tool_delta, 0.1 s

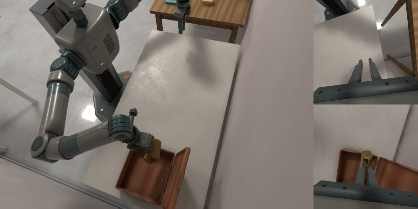R -128 842 180, 23 97 -6, 94 -23 -26, 8. L 53 908 918, -3 100 -6, 43 7 90, 24. Base. Camera 1042, -10 90 42, 99 11 0

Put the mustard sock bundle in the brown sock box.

R464504504499498507496 L500500500 B500500500
